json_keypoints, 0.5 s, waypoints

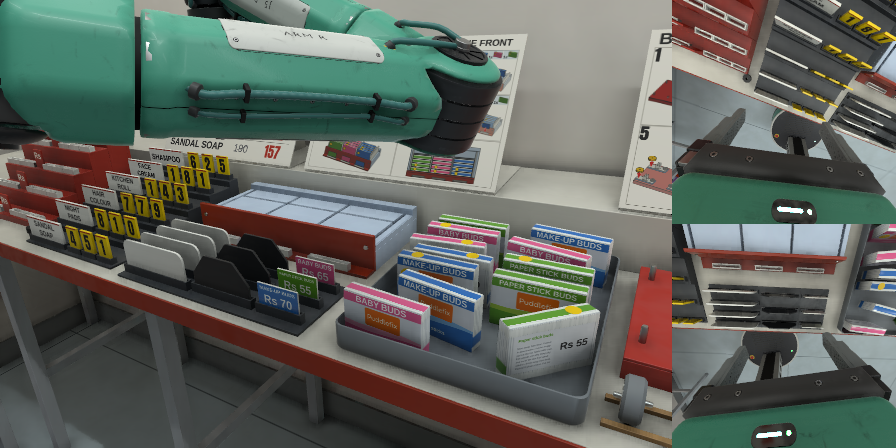R 450 -218 1098, 0 0 -100, 0 -100 0, 110. L 557 252 1101, 0 0 -100, 0 -100 0, 110. Base. Camera -187 -612 1226, 87 32 -38, 33 -94 -5
{"right": {"points": [450.1, -217.2, 1218.0, 449.8, -152.7, 1097.7, 449.9, -282.7, 1098.3]}, "left": {"points": [557.4, 252.6, 1221.1, 557.2, 187.2, 1101.3, 557.1, 317.2, 1100.8]}, "base": [0.0, 0.0, 0.000]}

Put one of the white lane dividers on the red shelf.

{"right": {"points": [449.6, -221.6, 1217.3, 449.4, -156.6, 1097.3, 449.4, -286.6, 1097.2]}, "left": {"points": [557.0, 248.1, 1222.1, 556.8, 183.2, 1102.1, 556.8, 313.2, 1102.1]}, "base": [4.0, 16.1, 0.005]}
